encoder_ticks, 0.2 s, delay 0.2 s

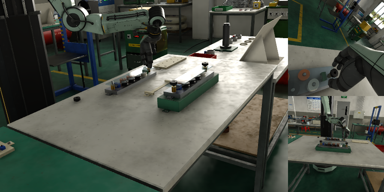R joints -40 21 73 37 -102 -100, 370 397 62, 1 1 -100, -82 57 0, 40, tips 19 26 149, 31 85 150, 8 86 150, -13 49 79. Torso joints 755. Base. Camera 1269 -639 435, -63 69 -37, 76 65 -6
1589,2290,2878,2465,889,908,40,19,26,149,31,85,150,8,86,150,-13,49,79,755,0,0,2048

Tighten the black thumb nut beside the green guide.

1565,2351,2782,2428,819,757,40,19,27,149,31,84,150,8,86,149,-13,48,79,755,0,0,2048
